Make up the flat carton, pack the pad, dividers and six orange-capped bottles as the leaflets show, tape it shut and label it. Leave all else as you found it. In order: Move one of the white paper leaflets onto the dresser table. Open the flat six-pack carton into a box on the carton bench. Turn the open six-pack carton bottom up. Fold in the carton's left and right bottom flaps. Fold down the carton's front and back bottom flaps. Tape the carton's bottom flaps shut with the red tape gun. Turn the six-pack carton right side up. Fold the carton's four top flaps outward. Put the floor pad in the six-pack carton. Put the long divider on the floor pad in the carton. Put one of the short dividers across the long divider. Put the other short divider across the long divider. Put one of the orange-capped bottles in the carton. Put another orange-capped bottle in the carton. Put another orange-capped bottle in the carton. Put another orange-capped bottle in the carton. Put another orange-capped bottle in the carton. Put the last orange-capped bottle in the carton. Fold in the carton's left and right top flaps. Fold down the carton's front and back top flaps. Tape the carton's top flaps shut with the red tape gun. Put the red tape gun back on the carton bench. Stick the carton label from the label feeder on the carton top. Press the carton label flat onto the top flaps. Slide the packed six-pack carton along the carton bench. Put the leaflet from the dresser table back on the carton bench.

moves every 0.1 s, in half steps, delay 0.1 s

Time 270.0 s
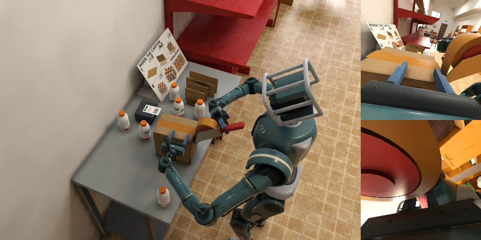C552 R549812483516468407555582482023e598837580 L496836493533515593594500466066e522827382

R471476510496502489500
R469476510495502487500
R469478510495500487500
R473482509496500489500
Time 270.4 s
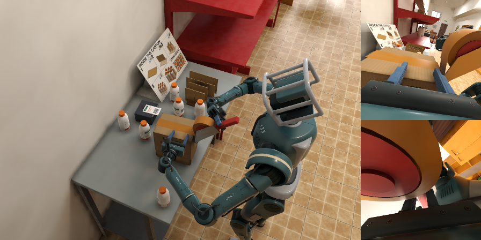C552 R543807485511462408565573478023e596836580 L496836493533515593594500466066e522827382

R477486508497500493500
R479488508497502493500
R477488508497502493500
R475490507496500491500
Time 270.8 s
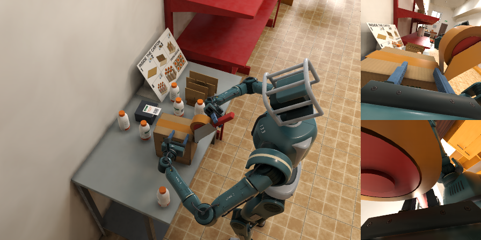C552 R539804486507458409572565476023e595836579 L496836493533515593594500466066e522827382

R477490506497500493500
R485494505499500496500e493492503
hold
hold
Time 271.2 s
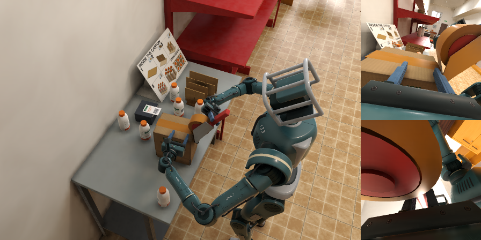C552 R536803487504456410577559474023e594836579 L496836493533515593594500466066e522827382

hold
hold
R523498494502500510500 L497510496492498501500
R549494489502500512500 L497496494491496504500
R551478509501500508500 L497484494489496504500
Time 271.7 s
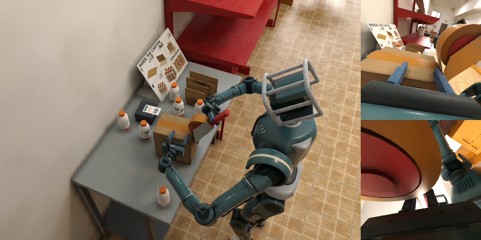C552 R539803486505456410575561474022e596836580 L496836493532517593594500467066e522826381

R536462538 L499474494491496504505
R523456555500500500500e537466536 L506472487487498505500
R517456558 L512474479479500506506
R509456557498500498500 L516472475475500509500
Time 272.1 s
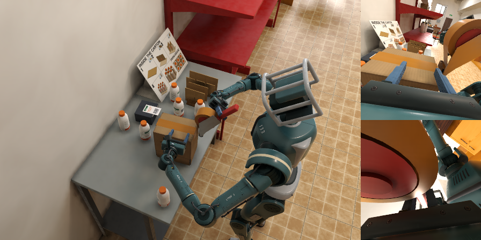C552 R546797493505457410574562474022e602832585 L496831492530524592595500469071e522821379

R501458559497500496500 L518472474475500509505
R495460558497498496500 L518474474477500508500
R495458558497498496500 L516476475477500506506
R495458558497500496500e520470519 L516476475477500506500
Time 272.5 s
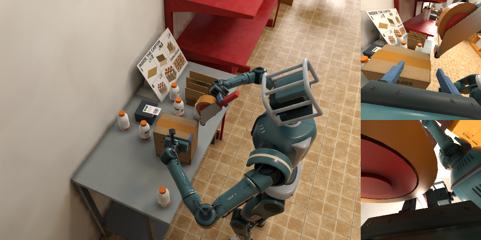C552 R546787507504455411577559474022e609825591 L500825485527544586595501469087e522809373

R496462556497502496500 L518476476477500508500
R499476537 L511484484
hold
R498498498500498500500
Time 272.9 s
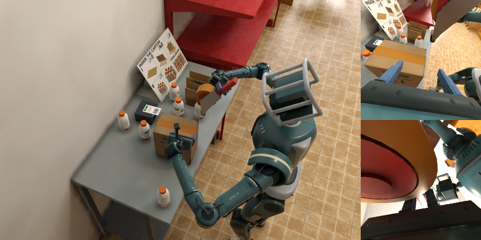C552 R546781516502454411578556473022e612821593 L503821481525555580595501470088e522805372

hold
hold
L502500502498500500500
hold
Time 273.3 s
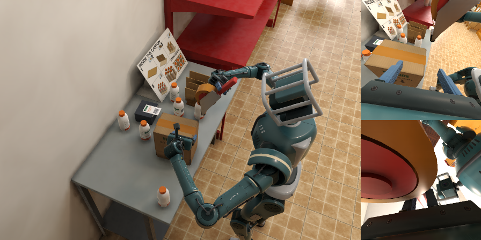C552 R545781516502454411579556473022e611821593 L502821481525555579595501469088e522805372

R493494503499502494500
R477484508495506483500
R468476512493508475500
R464474515490510471500
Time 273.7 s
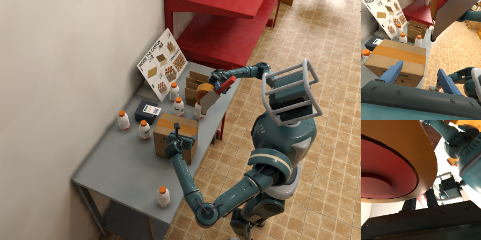C552 R542779517496452412582548470022e612821594 L503821481525556579595500469088e522804372

R464478515490510469500
R466482517488508470500
R469484518488508470500
R469486520488508470500
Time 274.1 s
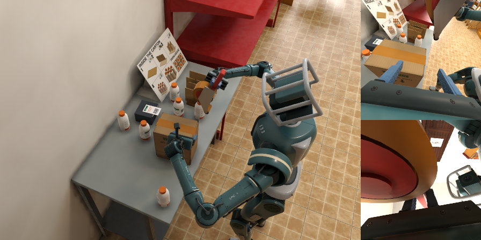C552 R535775521479448417589526462022e614819594 L503821481525556579595500469088e522804372

R467486520488508470500e512484508
R467486520486506470500
R468488522486506470500
R470490524486506470500
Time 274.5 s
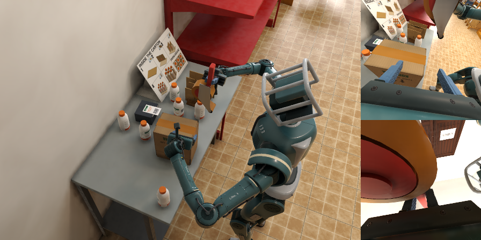C552 R528772525463448423590501456022e615816596 L503821481525556579595500469088e522805372

R470492524486506470500
R472494524484506470500
R472496524484508468500
R474498525484508468500
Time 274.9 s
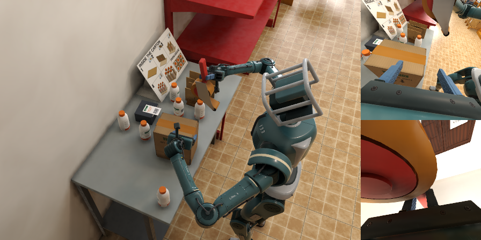C552 R522771531448450431585476454022e617815596 L502821481525556579595500469088e521805372

R474498525482506471500
R475502527482506471500
R475504527482506471500
R477506529480506469500
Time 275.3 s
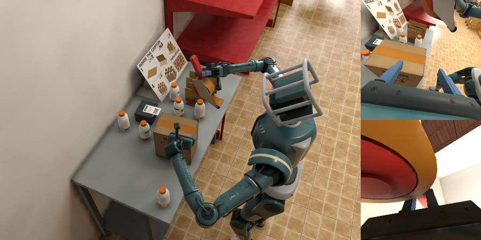C552 R516772536434455440575451454022e619813597 L502821481525556579595500469088e521805372

R479508528480506469500
R481510526480506471500
R481510526480508471500
R483512528480508469500
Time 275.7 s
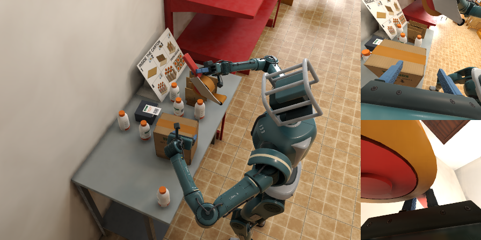C552 R512774542423463449560431460022e621812597 L503821481525556579595500469088e521805372

R485514527478506470500
R487516527478506472500
R489518527478508472500
R491518526478508470500
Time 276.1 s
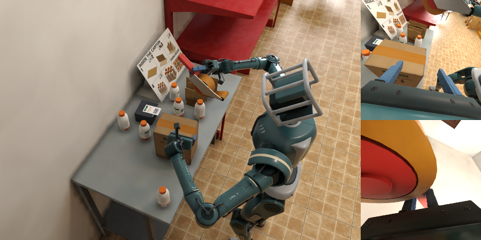C552 R509778548413474458541414469022e623811598 L503821481525556579595500469088e521805372

R492520524476508470500e504510497
R492520524476510472500
R494524523476510472500
R497524525479510474500
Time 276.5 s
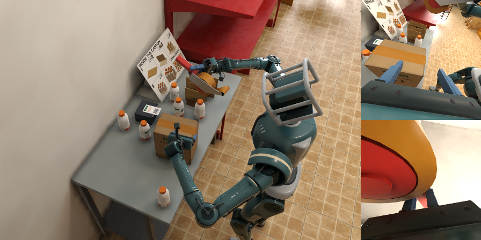C552 R507782553407487467520404482022e624814597 L503821481525556579595500469088e522804372

R500524522477510474500
R502526522477510474500
R503522518481508477500
hold
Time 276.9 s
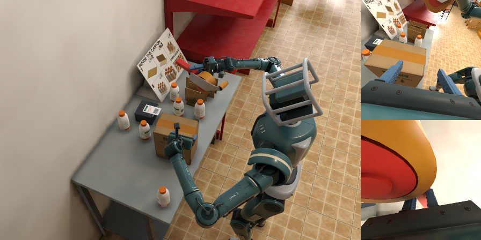C552 R507788558403500475501400497022e625814597 L503821481525556579595500469088e522804372

hold
R500498498498500498500
hold
R500498500
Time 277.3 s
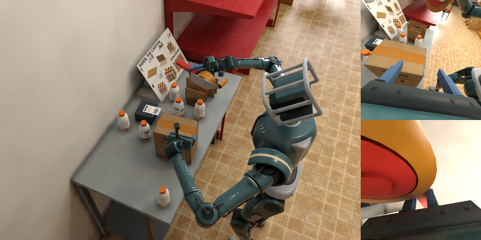C552 R507789558403502476498400499022e625814597 L503821481525556579595500469088e522804372

R503506506493502493500
R505518513484506483500
R510526519479510475500
R512528518477512474500
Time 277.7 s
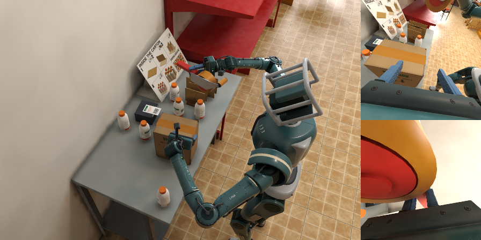C552 R508791560403508478490401506022e626813597 L503821481525556579595500469088e522804372

R514530518476512472500
R516530517477512474500
R517530517477514474500
R519530515479514474500
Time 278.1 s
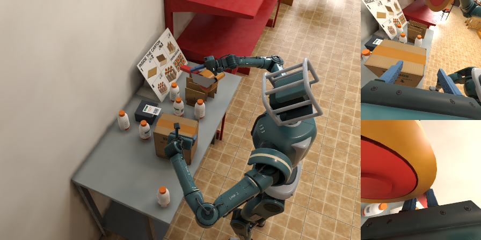C552 R511798564404523484473407524022e628812598 L502821481525556579595500469088e522804372

R519528515479514474500
R521530516477514474500
R525530514477514474500
R529530513479514474500
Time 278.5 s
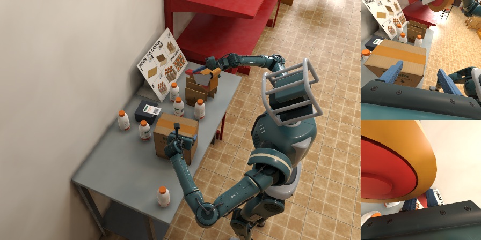C552 R515804567409539490460418541022e630810598 L502821481525556579595500469088e522804372

R530528511481516475500
R532528508481516475500
R534528506479516475500
R534528508481516475500
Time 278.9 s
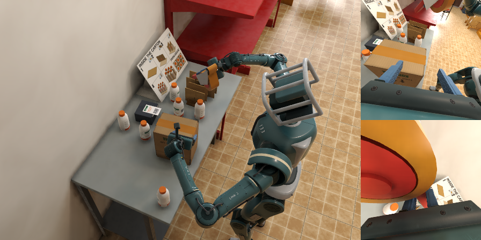C552 R522810569416554493452433556022e633808598 L503821481525556579595500469088e522804372

R536526507481518475500
R538526507481518475500
R540524505483518475500
R543524504485518474500
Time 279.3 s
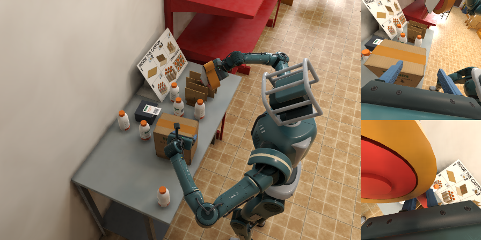C552 R529816571426567496450450570022e635807598 L503821481525556579595500469088e522804372

R545522504485518474500
R545522504485518474500
R545520504485518476500
R547518503485518476500
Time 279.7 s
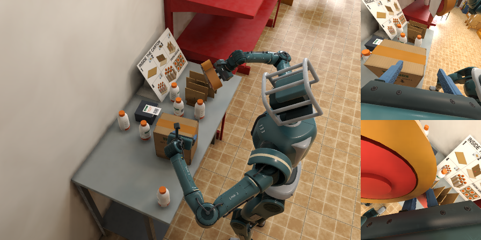C552 R539821571440580497452466581022e637805599 L503821481525556579595500469088e522804372

R549516503487520476500
R549514501487520476500
R549514501489518476500
R553512500489518476500
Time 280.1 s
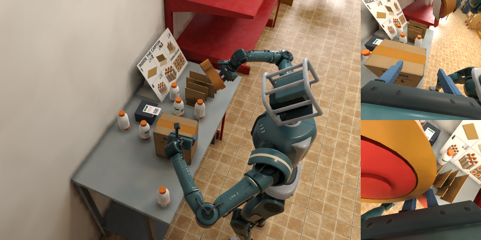C552 R548824572452588498459480589022e639804598 L503821481525556579595500469088e522804372

R555510500492520477500
R555508500492520477500
R555506500494518477500
R555504498494518477500
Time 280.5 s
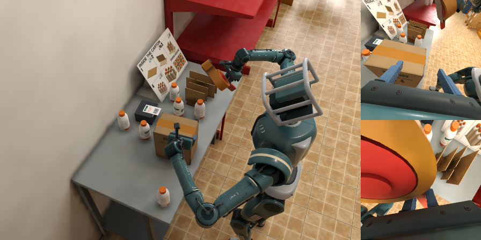C552 R560827572471596498471493596022e642801598 L503821481525556579595500469088e522804372

R555502498496518476500
R555500498496518476500
R542498498497514482500
hold
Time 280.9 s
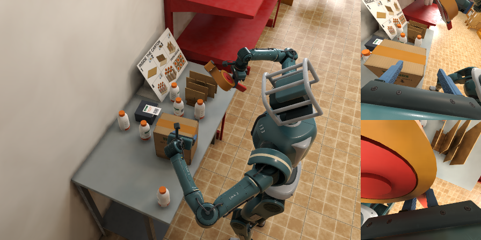C552 R572828572488599498484500599022e645800598 L503821481525556579595500469088e522804372

R504496499500502498500
hold
R500498500498500502500
R500498500499500504500
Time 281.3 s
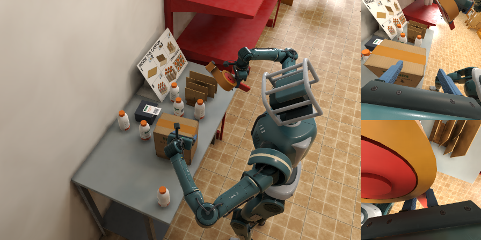C552 R573828572490600498485500599022e644800598 L502821481525556579595500469088e522804372

hold
hold
B503498500
B513494500
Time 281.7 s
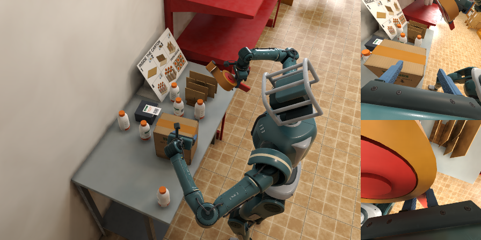C552 R573828572489599498485500599022e645799598 L503821481525556579595500469088e522804372

B526488500
B539482499
B549477499
B554475499
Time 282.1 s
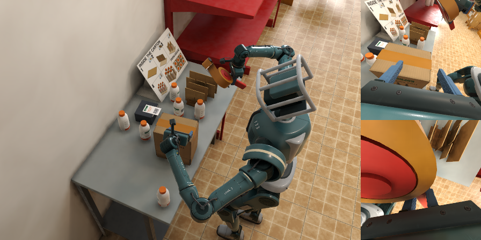C552 R564828581489599498486500599022e634799610 L494821491525556579595501469088e510804384

B555474500
B551476500
B543480500
B533485499
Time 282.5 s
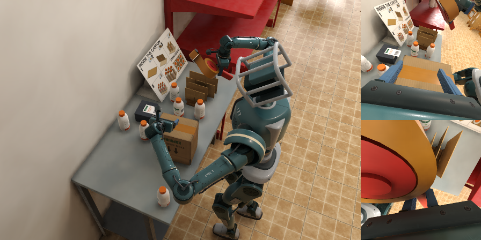C552 R547828600489599498486501599022e618800627 L477821510525556579595500469088e494804402

B519491499
hold
R503494495501500504500
hold
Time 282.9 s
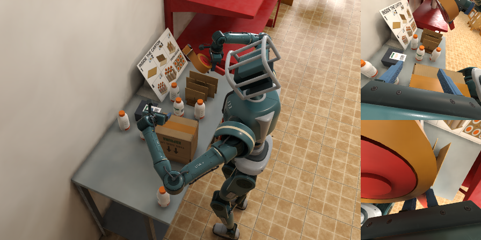C552 R542828606489599498486501599022e615799631 L471821516526556579595500469088e490804406

hold
hold
hold
hold
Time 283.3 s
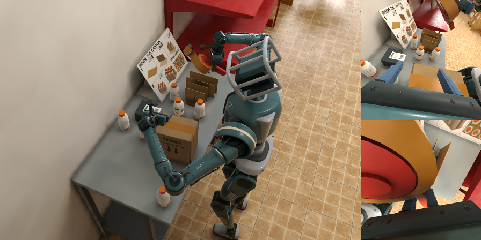C552 R542828606489599498486500599022e615799631 L472821516525556579595500469088e490804406

hold
hold
R515504534499506496500
R532510569498514492500
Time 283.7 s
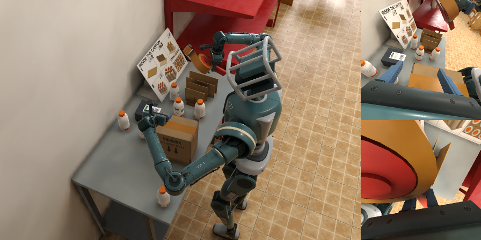C552 R542828606489599498486500599022e615799631 L472821516525556579595500469088e490804406

R541512586498518490500
R540510582498518492500
R538508580500516492500
R538508582500516490500
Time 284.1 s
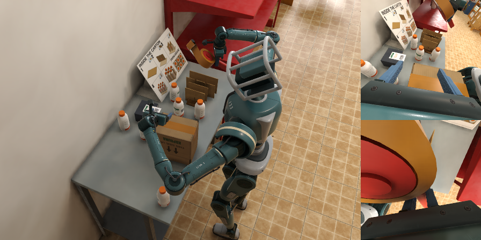C552 R551831624497600498499502600022e627793628 L472821516525556579595500469088e490804406

R536512583500516490500
R534518583500518490500
R526536572499516486500
R519556566497514482500
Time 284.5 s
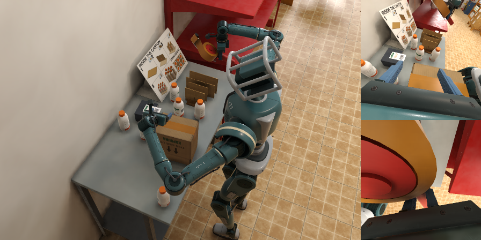C552 R557834639504600498510502600022e628791627 L472821516525556579595500469088e490804406

R514568560496512480500
R516568560496512480500
R518568562496510480500
R515570558496510480500
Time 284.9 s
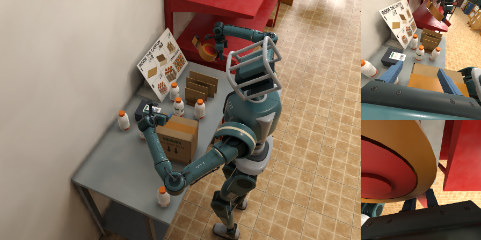C552 R562849655521598493521503598022e619800630 L472821516525556579595500469088e490804406

R509576537496506480500
R505584515496502478500
R503588506496500478500
R501590506496498478500e441548499
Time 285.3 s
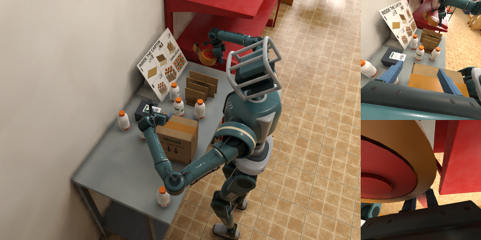C552 R564866662536592488526502597022e608811631 L472821516525556579595500469088e490804406

R502588508496498478500
R501580506494498481500
R500550502496500489500
hold
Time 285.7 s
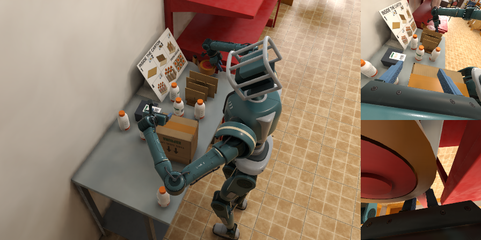C552 R565884663551584484526502597022e596820629 L472821516525556579595500469088e490804406

hold
R498498498
R498500498500498502500
hold
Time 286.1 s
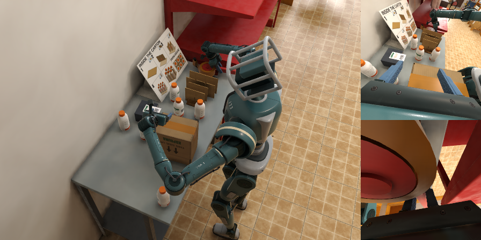C552 R565885663552584485526502597022e596820629 L472821516525556579595500469088e490804406

R498496500500500502500
R500498500
R500506498
R500516498
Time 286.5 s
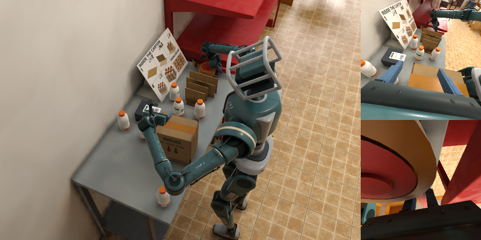C552 R565885663552584485525501597022e596820629 L472821516525556579595500469088e490804406

R500518498
R500518498500502500500
R500516498
R500514500
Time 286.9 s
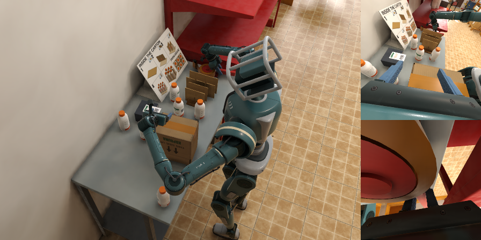C552 R565890663552584485526501596022e594822628 L472821516525556579595500469088e490804406

R500508500
hold
R498500500
hold
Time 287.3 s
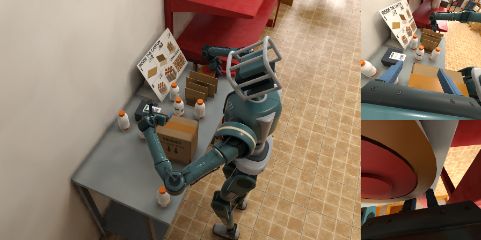C552 R565891663553584485526501596022e594823628 L472821516525556579595500469088e490804406

hold
R500498500
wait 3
R500500500500500500524
hold
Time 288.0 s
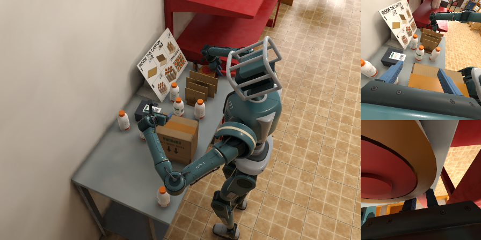C552 R565891663552584485526501597022e594823628 L472821516525556579595500469088e490804406

hold
hold
hold
hold
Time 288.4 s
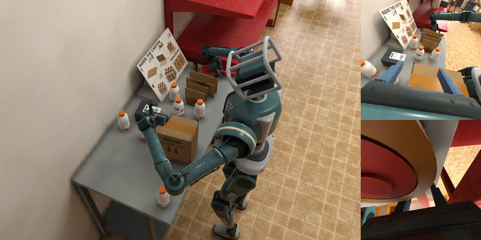C552 R565891663552584485526501597046e594823628 L472821516525556579595500469088e490804406

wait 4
R486478503500500500505
R474454505500500500504
R465442507
R467446508
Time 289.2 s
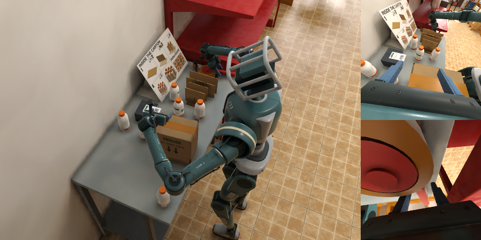C552 R562885663552584485526501597050e591821629 L472821516525556579595500469088e490804406

R479466506
hold
hold
hold
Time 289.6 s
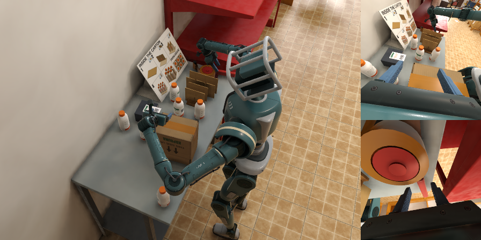C552 R558879664552584485526501597050e589820629 L472821516525556579595500469088e490804406

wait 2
R499468496503498507503
R498434492505496515507
R500416492506496519500
R500418492504498522504
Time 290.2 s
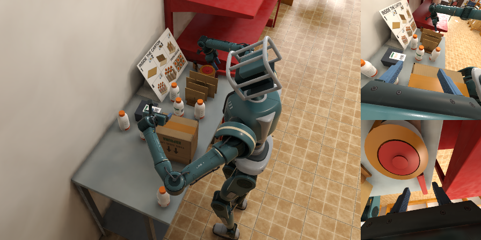C552 R558870663546588488524501597057e598815631 L472821516525556579595500469088e490804406

R499422494504498520500
R496428491504496520500
R481446467501486518500
R466468441499478516505
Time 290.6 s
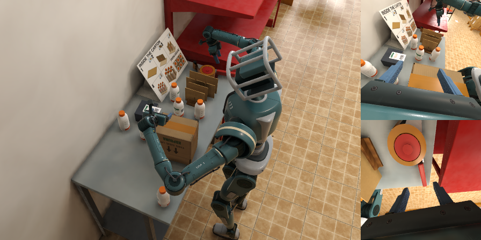C552 R557854661533594492521501598061e607808632 L472821516526556579595500469088e490804406

R457480427497474515500
R455478427497474515503
R455478427497472517500
R453480426497472517503
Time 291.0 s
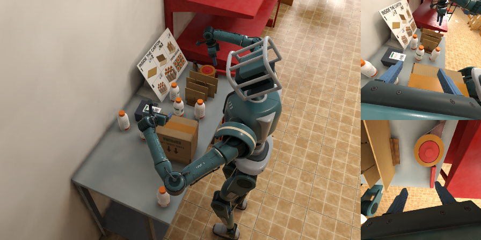C552 R549849646523597497502503600069e609807632 L472821516526556579595500469088e490804406

R455482427499474515500e490498502
R453480428499472516500
R453476428497472517500
R451474428497474515505
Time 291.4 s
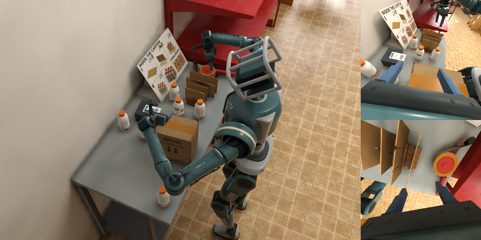C552 R539845631512599500481502598072e606807632 L472821516525556579595500469088e490804406

R451476426497474515500
R453478428497472517500
R457486435493472518500e473504499
R456494443487474517503
